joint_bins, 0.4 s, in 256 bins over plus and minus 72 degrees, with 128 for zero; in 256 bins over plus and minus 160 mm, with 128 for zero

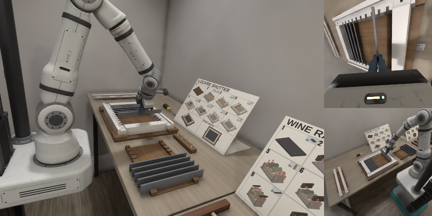R joints -6 10 131 48 46 -33, 431 156 111, 1 54 -84, 3 -84 -54, 5. Torso joints 429. Base. Camera 126 -706 445, 41 85 -32, 91 -41 9

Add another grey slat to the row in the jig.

115 138 126 159 127 112 0 128 128 128 128
